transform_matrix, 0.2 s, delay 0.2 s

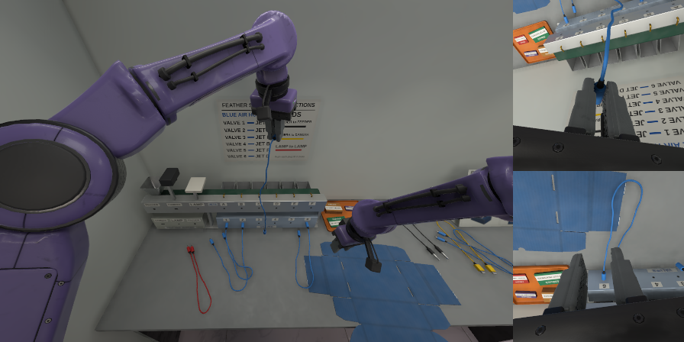R 427 -275 243, 17 3 -99, -18 98 0, 30. L 567 -53 575, 28 -14 -95, 43 90 0, 13. Base. Head 0 38. Camera 137 -1 786, 79 0 -62, 0 -100 0
right matrix: -0.968 -0.184 0.169 0.427 -0.181 0.983 0.032 -0.275 -0.172 0.001 -0.985 0.243; gripper: 0.030
left matrix: -0.856 0.432 0.284 0.567 0.410 0.902 -0.135 -0.053 -0.315 0.001 -0.949 0.575; gripper: 0.013
base: 0.000 0.000 0.000
head: 0.000 0.665

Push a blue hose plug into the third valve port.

right matrix: -0.968 -0.184 0.169 0.427 -0.181 0.983 0.033 -0.275 -0.172 0.001 -0.985 0.243
left matrix: -0.836 0.458 0.302 0.571 0.430 0.889 -0.159 -0.077 -0.342 -0.003 -0.940 0.575; gripper: 0.000
head: -0.001 0.664
